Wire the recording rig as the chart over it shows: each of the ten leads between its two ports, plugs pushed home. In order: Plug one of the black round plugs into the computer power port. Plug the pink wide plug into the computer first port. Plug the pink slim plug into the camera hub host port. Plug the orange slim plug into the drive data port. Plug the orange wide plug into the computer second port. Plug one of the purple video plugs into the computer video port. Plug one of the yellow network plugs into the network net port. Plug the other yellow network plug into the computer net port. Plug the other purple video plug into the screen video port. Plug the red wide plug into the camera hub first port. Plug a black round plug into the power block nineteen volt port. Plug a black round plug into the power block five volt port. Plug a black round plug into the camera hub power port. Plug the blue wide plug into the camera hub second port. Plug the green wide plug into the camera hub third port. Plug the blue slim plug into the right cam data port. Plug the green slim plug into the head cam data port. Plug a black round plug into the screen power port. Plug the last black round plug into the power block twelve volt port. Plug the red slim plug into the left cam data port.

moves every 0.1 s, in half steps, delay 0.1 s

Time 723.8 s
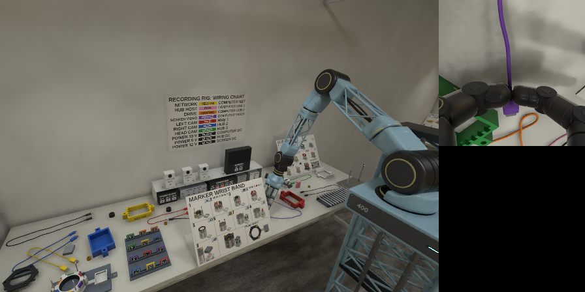C522 R580696518478597492452482414000t500486657i530610668m500509659r470610668e629520504

Ri500499501
hold
R500494500
R502460500
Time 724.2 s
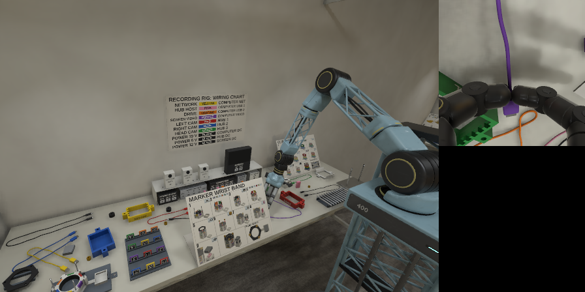C522 R580695518478597492452482414000t500486657i530611668m500509659r470610668e629519503

R504422501500504500500
R502394500498510500500e505410446
R500386500496516499500
R497380505497520497500t500502499r500500501
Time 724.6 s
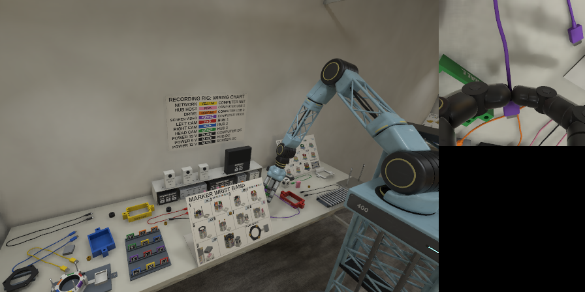C522 R581681519477597493449482416000t500486657i530610668m500509659r470610668e631507497

R499376506497526497500i500499501m500497499r500498502
R499374506497530497500i500497501r500495503
R499378504494534499500t500503499i500497502m500496498r500494504
R497390503494542499500i500495503r500493504
